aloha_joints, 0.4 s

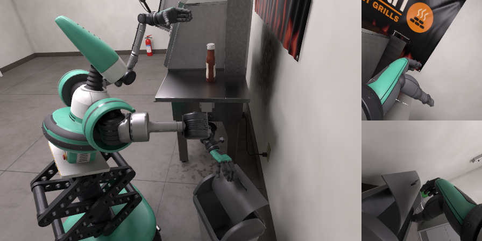R joints 109 33 -133 79 65 -105 133, 524 -395 554, -35 -45 -82, 15 -89 42, 72, tips 15 -2 125, 21 85 126, 4 85 125, -12 85 121, -27 88 110. L joints 101 19 -17 87 84 -65 56, 611 26 1208, -13 -97 -19, -93 19 -31, 96, tips 15 12 123, 21 -106 124, 4 -106 125, -13 -107 122, -28 -104 102. Torso joints 62. Camera -41 -890 1386, 46 69 -55, 80 -59 -7
[1.759, 0.334, -0.289, 1.512, 1.467, -1.141, 0.969, 1.00, 0.015, 0.012, 0.123, 0.021, -0.106, 0.124, 0.004, -0.106, 0.125, -0.013, -0.107, 0.122, -0.028, -0.104, 0.102, 1.903, 0.575, -2.313, 1.385, 1.131, -1.834, 2.313, 0.75, 0.015, -0.002, 0.125, 0.021, 0.085, 0.126, 0.004, 0.085, 0.125, -0.012, 0.085, 0.121, -0.027, 0.088, 0.110, 0.062]

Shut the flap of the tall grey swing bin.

[1.759, 0.334, -0.289, 1.512, 1.467, -1.141, 0.968, 1.00, 0.015, 0.012, 0.123, 0.021, -0.106, 0.124, 0.004, -0.106, 0.125, -0.013, -0.107, 0.122, -0.028, -0.104, 0.102, 1.945, 0.530, -2.343, 1.347, 1.025, -1.748, 2.299, 0.39, 0.015, 0.016, 0.125, 0.021, 0.065, 0.126, 0.004, 0.065, 0.125, -0.012, 0.066, 0.122, -0.028, 0.071, 0.109, 0.063]
